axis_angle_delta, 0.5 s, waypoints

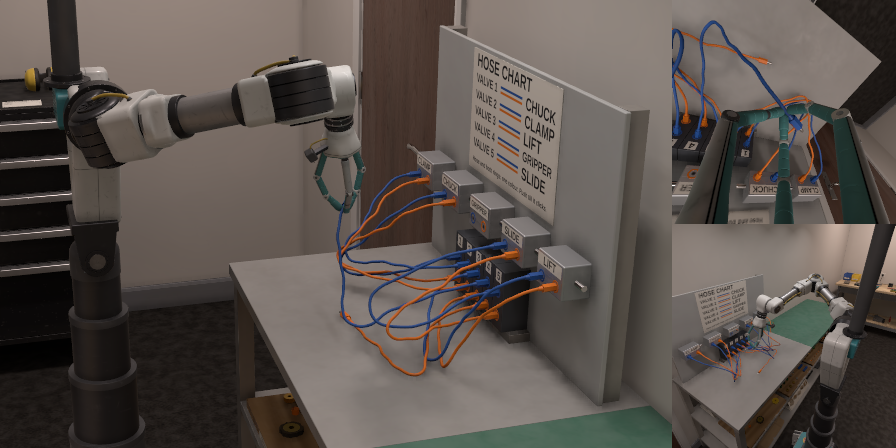R 529 -32 246, 15 24 -96, 5 97 25, 3, tips 0 -5 199, 11 5 197, -5 3 198. Base. Camera -143 -2156 1025, 28 90 -34, 96 -29 1

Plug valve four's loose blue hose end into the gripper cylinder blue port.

position: 14.6 -5.7 -0.9; rotation: -0.01 0.01 -1.00 39.0; gripper: 0.0; thumb: 0.0 0.4 -0.1; index: -1.5 -0.7 -0.6; middle: 0.5 -0.2 -0.2
base: 0.0 0.0 0.0
